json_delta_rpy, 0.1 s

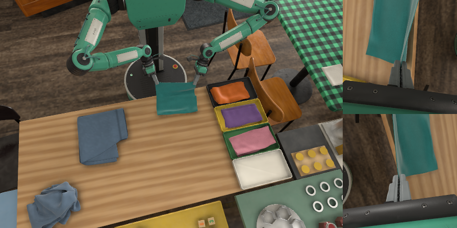R 412 -70 75, 53 23 -81, 85 -13 52, 2. L 467 156 73, 44 -38 -81, -85 13 -51, 2. Base. Camera 1159 -210 1293, -39 13 -91, 25 97 3

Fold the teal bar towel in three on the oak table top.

{"right": {"position": {"x": -0.6, "y": 0.5, "z": -0.5}}, "left": {"position": {"x": -0.6, "y": 0.4, "z": -0.9}, "rotation": {"roll": 0.0, "pitch": -0.2, "yaw": 0.0}, "grip": 0.03}}
